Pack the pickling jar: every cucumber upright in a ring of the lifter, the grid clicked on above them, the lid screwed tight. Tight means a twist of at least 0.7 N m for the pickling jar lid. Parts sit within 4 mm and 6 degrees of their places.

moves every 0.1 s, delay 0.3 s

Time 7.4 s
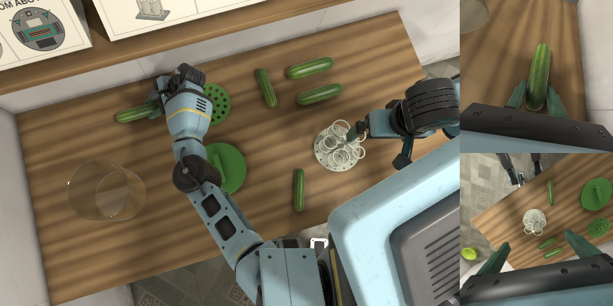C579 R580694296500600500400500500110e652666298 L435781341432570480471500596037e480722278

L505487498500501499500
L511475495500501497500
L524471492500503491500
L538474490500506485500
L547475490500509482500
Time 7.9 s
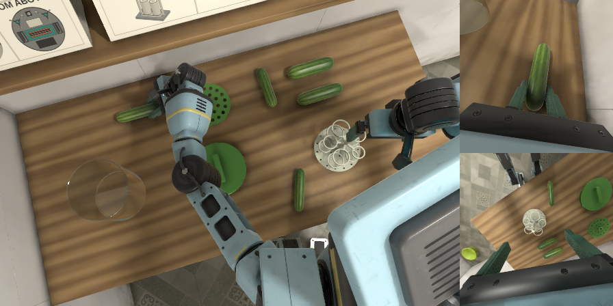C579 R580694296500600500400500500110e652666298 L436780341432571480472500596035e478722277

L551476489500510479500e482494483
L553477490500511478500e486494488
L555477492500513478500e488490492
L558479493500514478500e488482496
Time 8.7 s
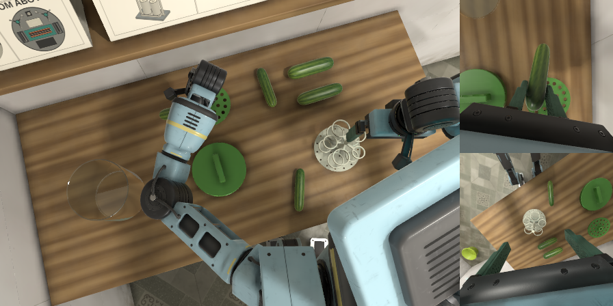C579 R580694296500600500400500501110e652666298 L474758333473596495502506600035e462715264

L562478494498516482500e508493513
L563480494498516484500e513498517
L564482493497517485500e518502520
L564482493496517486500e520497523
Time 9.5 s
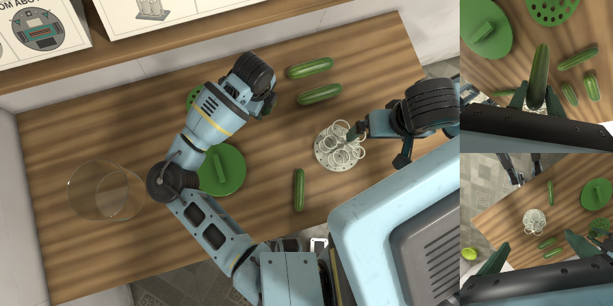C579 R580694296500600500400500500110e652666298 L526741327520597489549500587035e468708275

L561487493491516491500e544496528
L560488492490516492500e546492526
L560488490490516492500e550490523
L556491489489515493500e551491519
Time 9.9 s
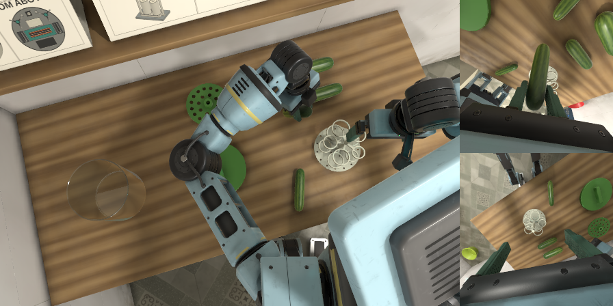C579 R580694296500600500400500500110e652666298 L550735323530592476567497574035e483706287

L552494489489514494500e551491515
L542498491490511495500e545495509
L534501492492509496500e539500505
L525506492494506497500e528505501
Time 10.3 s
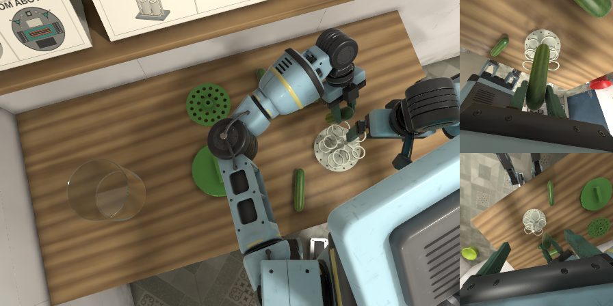C579 R580694296500600500400500500110e652666298 L579730318532581451585499553035e505703296

L517510492496504498500
L509507495
hold
hold
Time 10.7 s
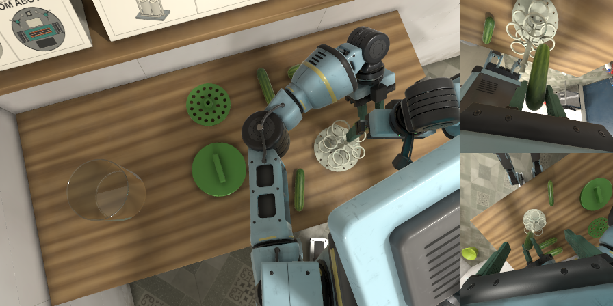C579 R580694296500600500400500500110e652667298 L595730314528572437591500541035e522702299

hold
L500504500
L500510500
L500517500
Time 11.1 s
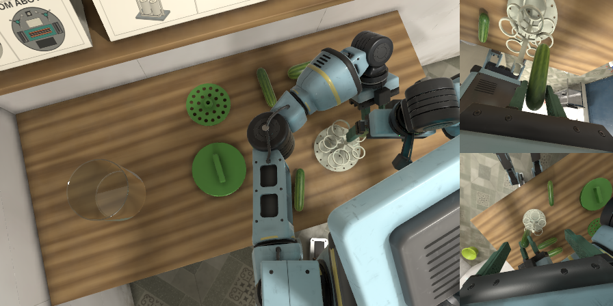C579 R580694296500600500400500500110e652666298 L597732313528571435592500539035e524704299

L500522501
L500527500
L500531499
L500532499
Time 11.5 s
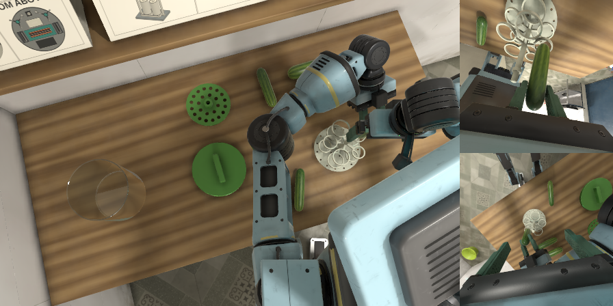C579 R580694296500600500400500500110e652666298 L597738313528571435592500539035e524706298

L499529500e502510497
L499522500e502506498
L500514500e502504499
L500508500
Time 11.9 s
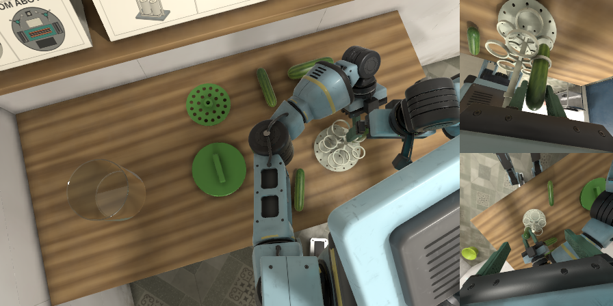C579 R580694296500600500400500500110e652666298 L597751313528571435592500539035e525712296

L500504500500500500514
L500500501500500500511
L500500500
hold
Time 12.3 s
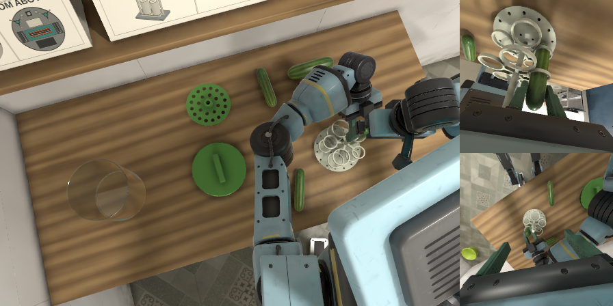C579 R580694296500600500400500500110e652667298 L597757313528571435592500539036e526714296

hold
hold
hold
hold
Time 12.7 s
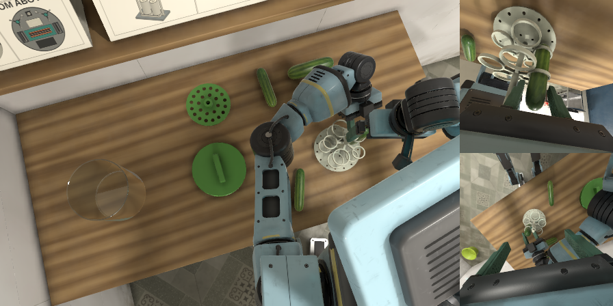C579 R580694296500600500400500500110e652666298 L597757313528571435592500539046e526714296

R499502500500500500460 L499498502500500500517
R495512498499500500460e501496499 L495489510
R490525496499501500460e501492498 L491478519500498501500
R485537494498501500460e496499500 L485475526499491506500
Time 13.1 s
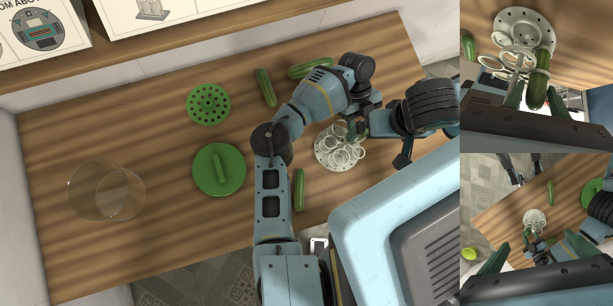C579 R580694296500600500400500501110e652666298 L597757313528571435592500539046e526714295

R482546493497501500470e489513503 L482478527497482513500
R479552492497502501500 L482485526496473518500
R479553491497502501500 L484491524496468520500
R479555490496502500500 L485498520494465520500
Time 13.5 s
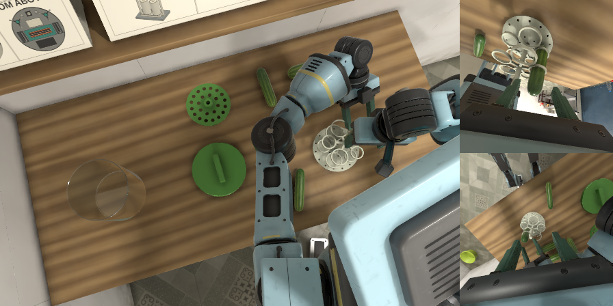C579 R575707294500600497400500502056e652665297 L592748322529572437588506548063e526709297

R479554491496502500500 L487498518493465519500
R480555491497502501500 L487501517493465518500e483493500
R481557491497502501500 L486502517492464517500
R483554491498502500500 L486503516491463516500
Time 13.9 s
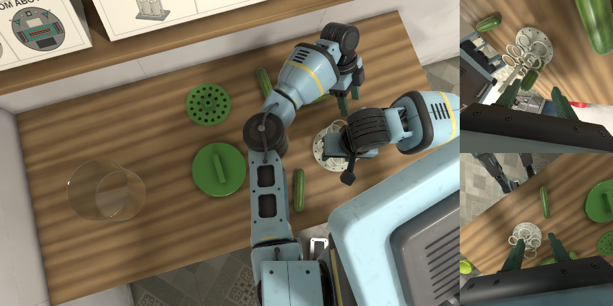C579 R567727291500600493400500504047e644678299 L586745331535577446556529577063e521704298

R485549492498501500500 L487503517491462514500
R489541495 L488503517490462513500
R492533497499501501500 L488504516489463512500e485496497
R495528497 L488505515489462511500
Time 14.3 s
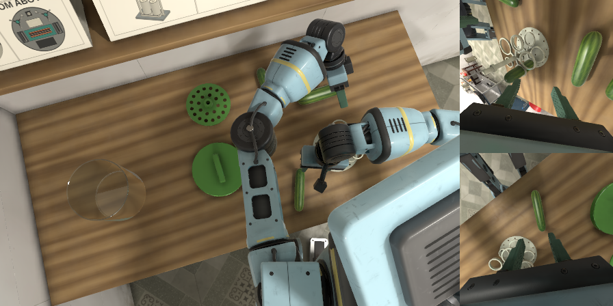C579 R558754287500599488400501508047e636692299 L580746339541581459492548587063e514702298

R497522498 L488505514488462509500
R498512499 L489505513488462507500
R500504500 L489506513487462506500
L489506514486461505500e485500495
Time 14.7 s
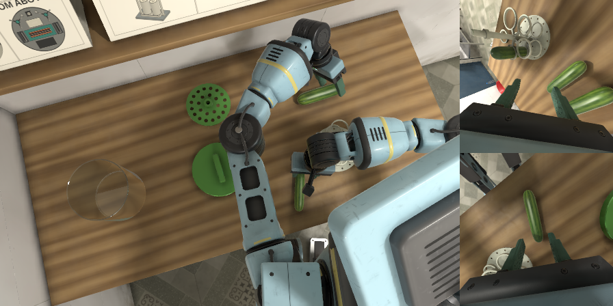C579 R555767285499599486400500508047e632702297 L575747345546583470445554564063e507701297

L489507515486461503500e486500495
L488506515485462502500e486501495
L487508514484462501500e487503495
L488509514484462499500e487505494
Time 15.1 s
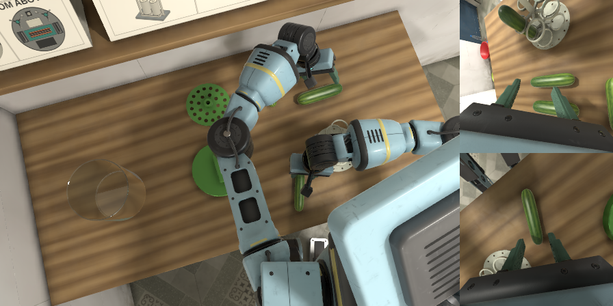C579 R555770285499599486400500508047e632704296 L569750352553583483416554504063e501702296

L489508514484463498500e489504494
L489510513483463497500e490505495
L488510514482463495500e490506495
L489509514482464493500e492506495
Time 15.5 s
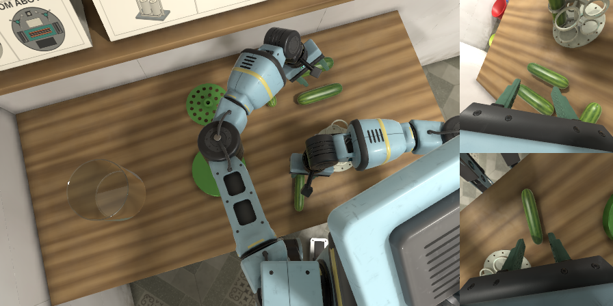C579 R555770285499599486400500508047e632704296 L564753358559581496430548446063e495703293

L489511513482465493500
L490511513482467492500
L491512512483470492500
L492511511486475492500
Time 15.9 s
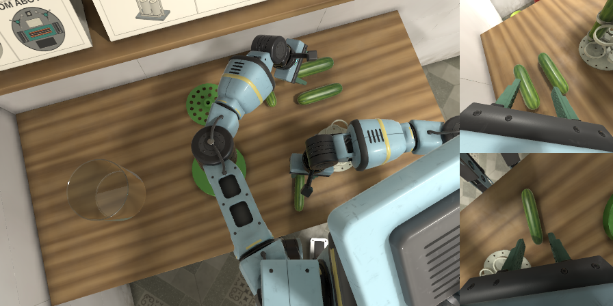C579 R555770285499599486400500508047e632704296 L559758364564577508474531408063e491705291

L493511510489480493500
L496514508492486495500
L499515507494491497500
L500510504497496498500
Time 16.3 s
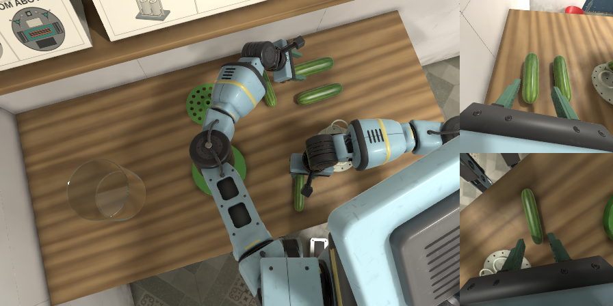C579 R555770285499599486400500508047e632704296 L556763369567572518517508402063e490709290

R500500500
L500500500
hold
R500502500
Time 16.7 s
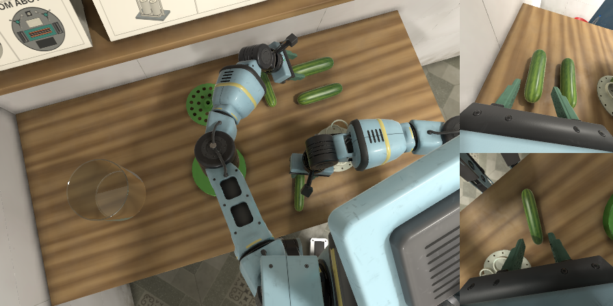C579 R555770285499599486400500508047e632704296 L555768372568571520529499404063e493712290

R500510499
R499520499
R499524500
R499523500
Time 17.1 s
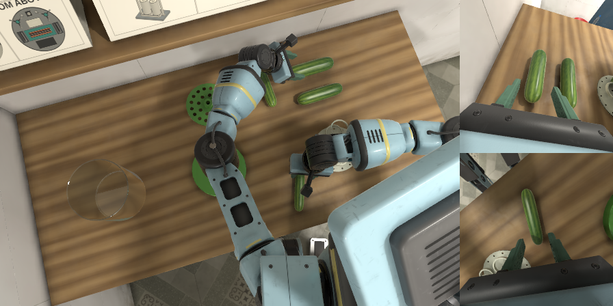C579 R555771285499599486400500508047e632704296 L555768372568571520529500404063e493712290

R500518500
R500511500500500500500
R500506500
R500503499
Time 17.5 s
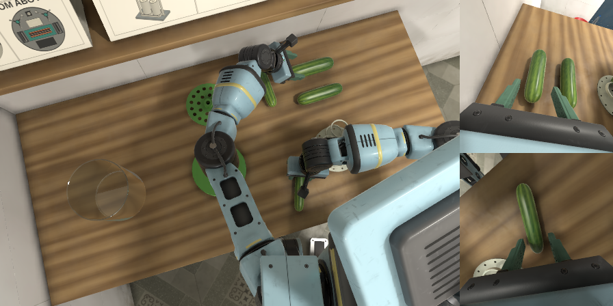C579 R554781285499599486400500508047e631709294 L555768371568571520529500404063e493712290

hold
R500500500
R500500500500500500475
hold
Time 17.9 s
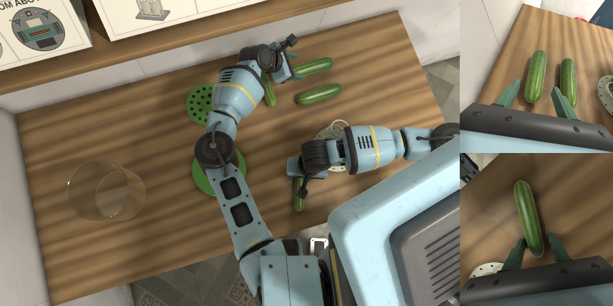C579 R554783285499599486400500508047e630711294 L555768372568571520529500404063e493712290

R500500500
hold
hold
hold
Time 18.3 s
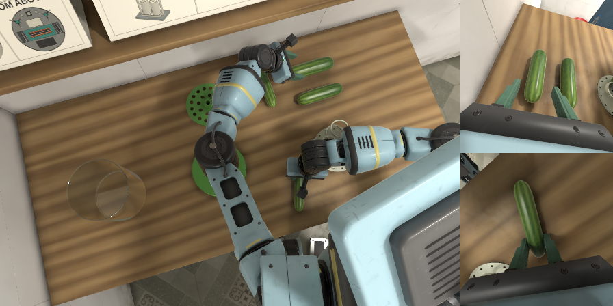C579 R554783285499599486400500508029e630711294 L555768372568571520529500404063e493712290

R500483501
R501465502500499501500e505479508
R508455504501495505500
R516454506502490510500
R521456508503485517500
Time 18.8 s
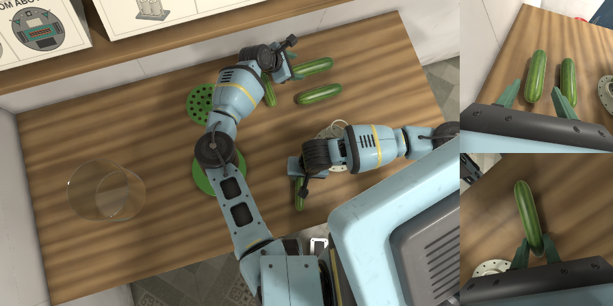C579 R554781285499599486400500508027e631710294 L555768371568571520529500404063e493712290

R523462508505481521500
R523468508508478523500
R522471508511477524500e564498494
R522475507512478524500e562501488
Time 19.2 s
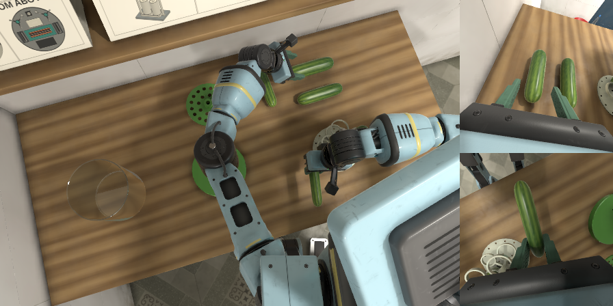C579 R560761287485598489401485494027e645701299 L555768372568571520528500404063e492712290

R522476507514480524500
R521478507516480524500
R520480507518481524500
R520482508520483523500
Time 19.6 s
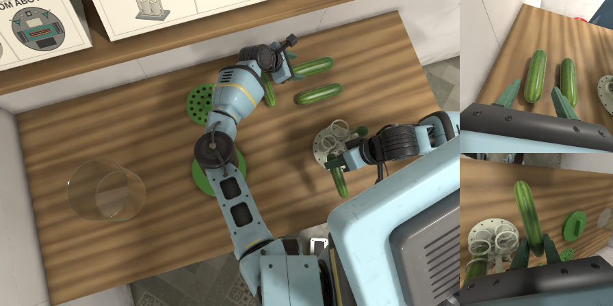C579 R571747291451587495424454454027e672700296 L555768372568571520529500404063e492712290

R520483509521484523500
R519485508521487521500
R517487507520489519500
R515488506520490518500
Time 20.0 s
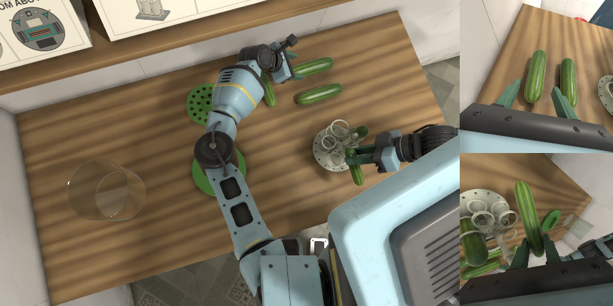C579 R579739293427569499453450427027e696704284 L555768372568571520529500404063e492712290

R513489507520492517500
R513491507519494516500e513524472
R512492506518496515500e509529472
R510494505516497513500
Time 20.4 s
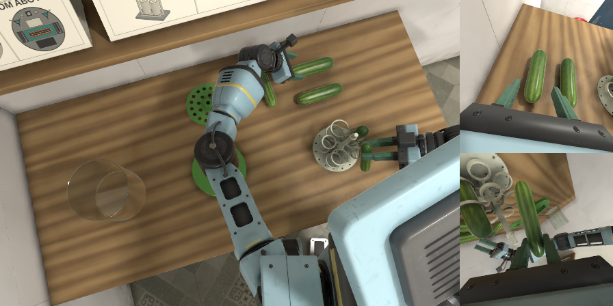C579 R588732297409542503483469406027e709709271 L555768371568571520529500404063e492712290

R508497505514498511500
R503501505511499508500
R498508505507499505500
R496508503504499503500
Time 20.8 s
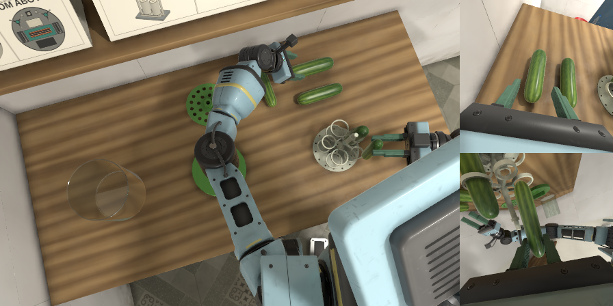C579 R593729299402521505493491401027e713720260 L555768371568571520529500404063e493712290

hold
hold
R500500500
hold
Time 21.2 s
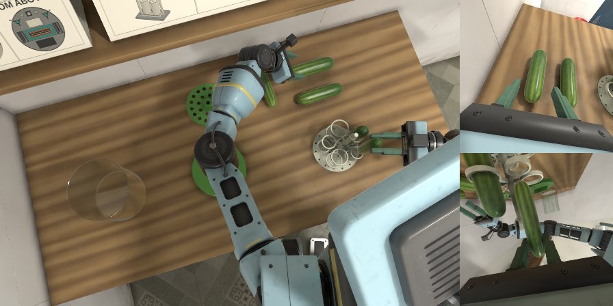C579 R592732301401514505495500400027e711728256 L555768372568571520529500404063e492712290

R499503500
R498507500500501500500
R497513499500502500500
R497519499
R499525499
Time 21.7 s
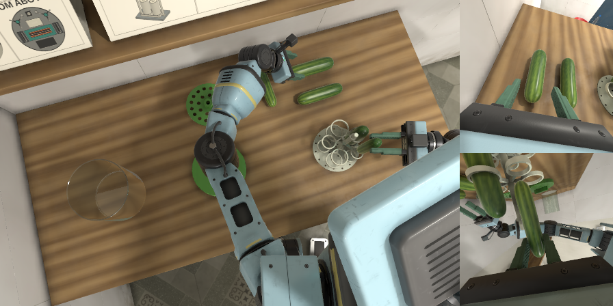C579 R592732301401514506494500400027e711728256 L555768372568571520529500404063e492712290

R500531500e494514492
R500528500
R500519499
R501510499
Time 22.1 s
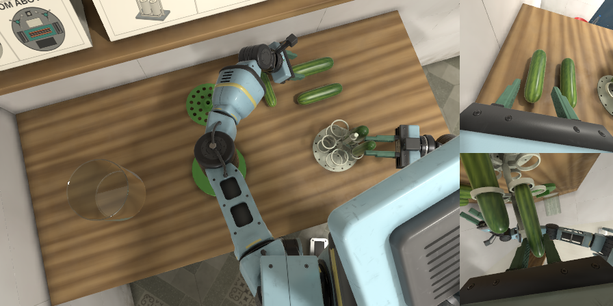C579 R591740301401514507493500400027e709733253 L555768371568571520529500404063e493712290

R501505500499500500514
R500503501500500500510
hold
hold
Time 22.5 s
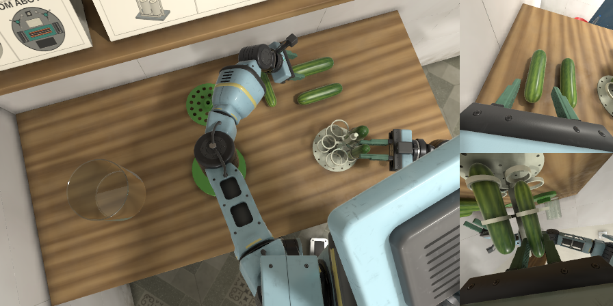C579 R591749301401514507493500400027e707737251 L555768372568571520528500404063e492712290

hold
hold
hold
hold
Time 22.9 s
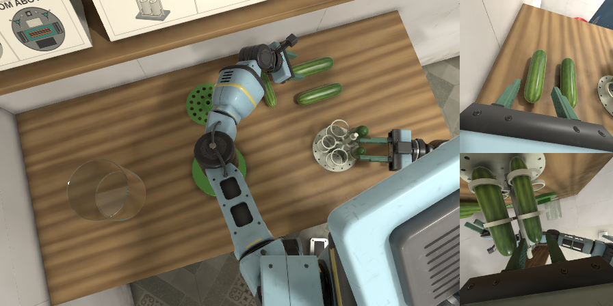C579 R591750301401514507493500400037e707738250 L555768372568571520529500404063e492712290

hold
R515497499 L503510502
R530491498 L506520504
R534478498 L509524503
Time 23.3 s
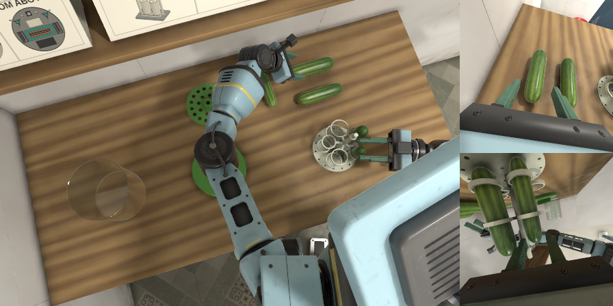C579 R591750301401514507493500400037e707738250 L555768372568571520529500404063e492712290

R530464499e524472492 L508522502
R522457499 L504517501
R516456500 L502512501
R511461500 L501506501
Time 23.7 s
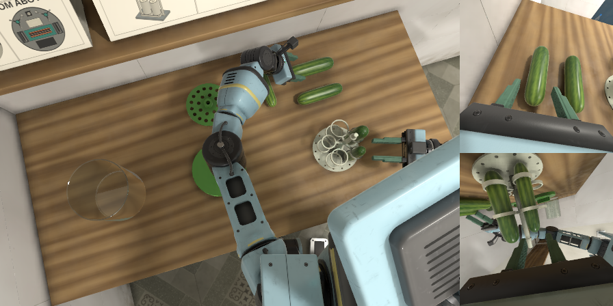C579 R601745300401514507492500400037e713733245 L557775373568571520528499404063e498716290

R508466500 L500502500500499500472
R505472500
R502478499
R501487499e503491502
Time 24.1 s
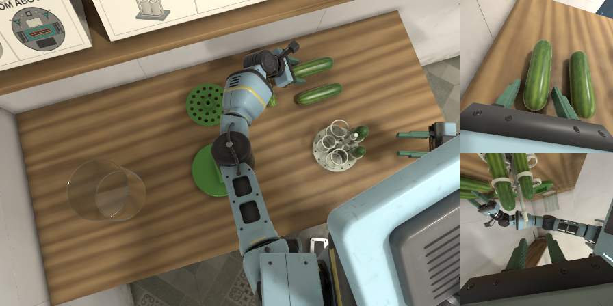C579 R609727300401514507493500400037e721722244 L559780373568570520528500404063e503719291

hold
hold
L500500500500500501492
hold
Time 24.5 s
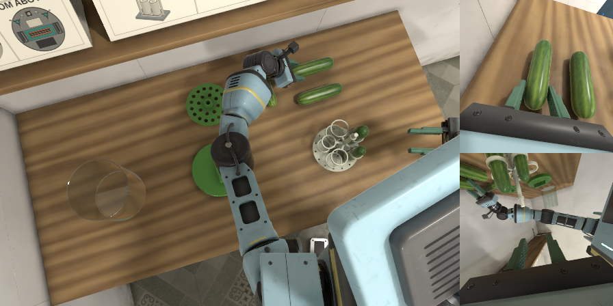C579 R611717299401514507493500400037e723717245 L559780373568570520529499404043e502719291

hold
L501484500e491489502
L502467499501501500500e481480502
R500499500 L504454494505507501500
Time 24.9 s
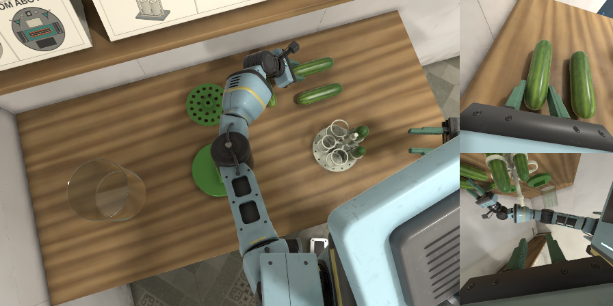C579 R611717299401514507493500400037e723716245 L559780373568571520529500404042e502719291

L505456485510515504500
L506459483516523506500
L506467482520530506500
L507473482522533506500
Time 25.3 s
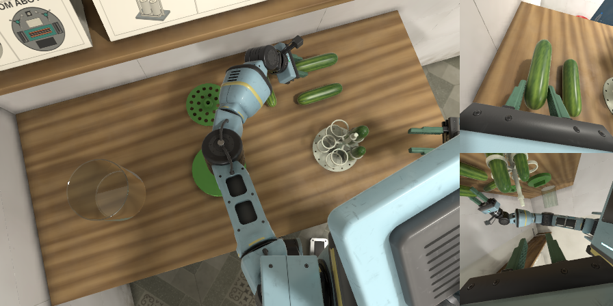C579 R611717300401514507493500400037e723716245 L559771373567571520528501404042e495712291

L507476482523533505500
L507479482523534504500e494492499
L506481483523534504500
L506482483523534503500
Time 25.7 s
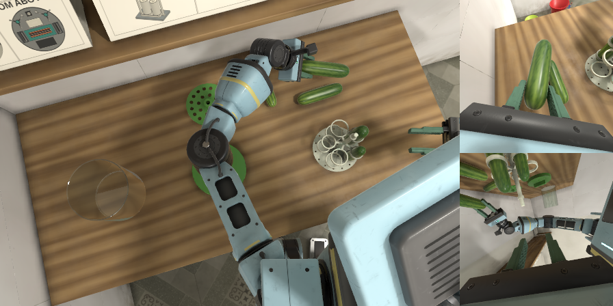C579 R611717300401514507493500400037e723716245 L562754364567573512484531406042e488706290

L507483483523534502500
L507483483523534501500
L507484483523534500500e499497500
L507485482523535499500e499497500
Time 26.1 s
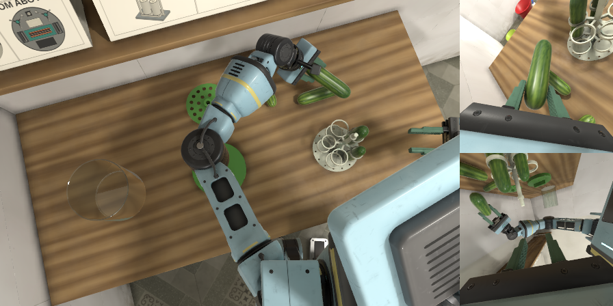C579 R611717300401514507493500400037e723717245 L565746357567574504441556442042e486703289

L507486482523535498500e500498500
L507487482522534497500
L508487483522534496500
L509488482523535495500
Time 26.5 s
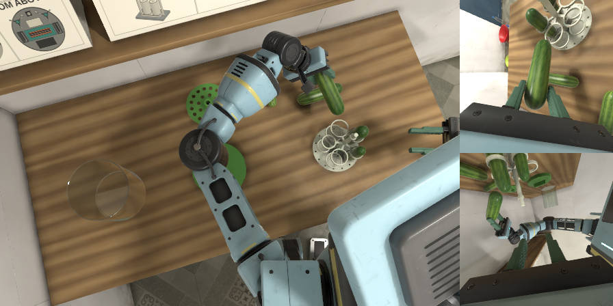C579 R611717300401514507493500400037e723716245 L568739349566575496425566501042e486702289

L508488482522534495500
L508489482522534494500e502500502
L509490482522534492500e502501502
L510491480522534491500e503503501
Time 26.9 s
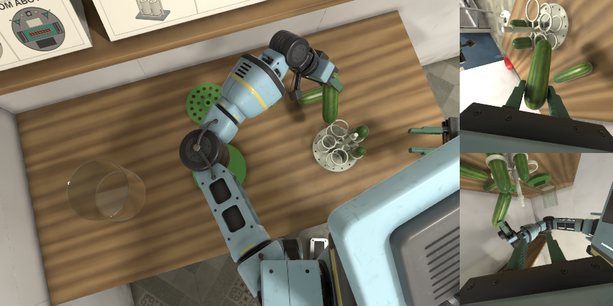C579 R611717300401514507493500400037e723716245 L570734342566574488440561552042e486703289

L510490479522533491500
L510492480521531491500
L511495480518529491500
L512497481515524492500
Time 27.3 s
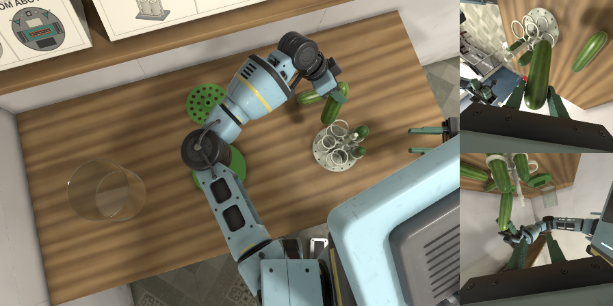C579 R611717300401514507493500400037e723717245 L574729334565573479484540590042e487704290

L512499483512519493500
L512504485507511495500
L512508487503504498500
L508506493
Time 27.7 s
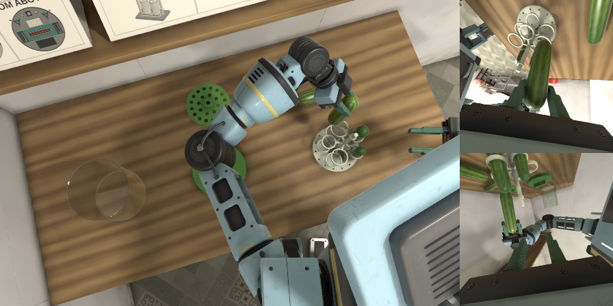C579 R611717300401514507493500400037e723716245 L580727324564572471534508594042e489706290

L503501498
hold
hold
L499504500500501500500
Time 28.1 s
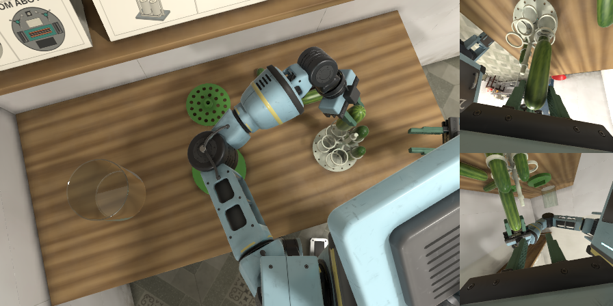C579 R611717300401514507493500400037e723716245 L584729319564571469543500590042e490709290

L499510500e499502499
L500516500e499505498
L500520500e499508497
L500528499e499513495
L500533499e500515494
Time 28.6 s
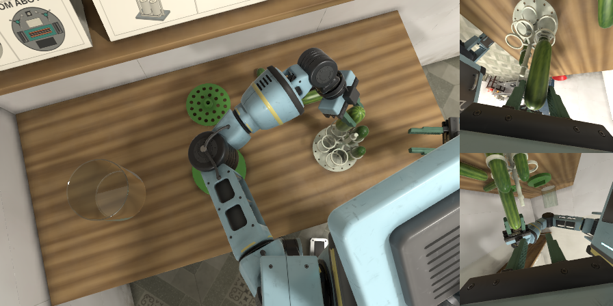C579 R611717300401514507493500400037e723716245 L584731319563571469544500590042e491710290

L500533500e501515494
L500531501e502513495
L500524500
L499515500
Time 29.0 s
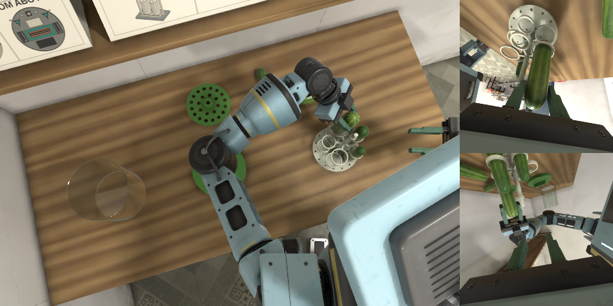C579 R611717300401514507493500400037e723716245 L584743319563571469544500590042e490715288

L499508500
L500504500500500500515
L500501500500500500511
hold
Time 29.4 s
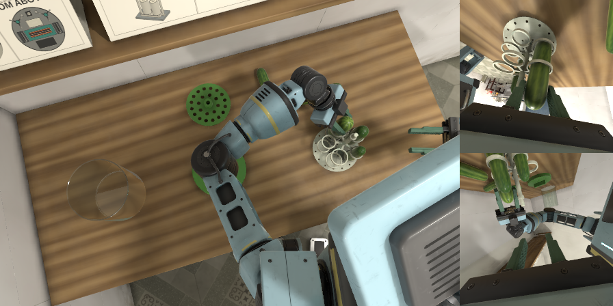C579 R611717300401514507493500400037e723716245 L584753319563571469544500590042e491719286

hold
hold
hold
hold
